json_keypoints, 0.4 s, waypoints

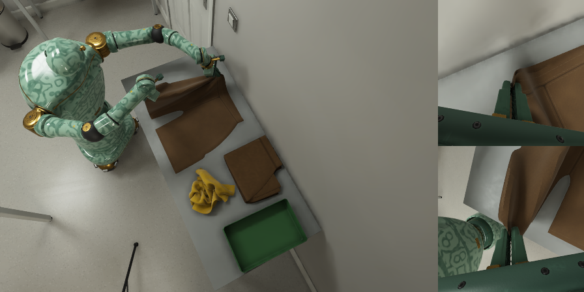R 487 109 999, -27 21 -94, 96 -3 -28, 4. L 726 441 902, 39 28 -88, 28 -94 -18, 5. Base. Camera 1023 -396 2224, -8 32 -94, 91 41 6
{"right": {"points": [519.5, 84.4, 1112.0, 475.7, 109.5, 1002.5, 499.0, 108.7, 995.6]}, "left": {"points": [679.4, 407.2, 1007.2, 729.5, 429.3, 899.7, 722.4, 453.0, 904.2]}, "base": [0.0, 0.0, 0.000]}

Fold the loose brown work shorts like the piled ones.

{"right": {"points": [505.3, 88.2, 1111.8, 463.0, 115.0, 1002.1, 485.0, 113.4, 995.6]}, "left": {"points": [675.7, 406.4, 1007.3, 726.1, 427.8, 899.9, 720.4, 449.3, 903.9]}, "base": [16.6, -21.4, 0.033]}
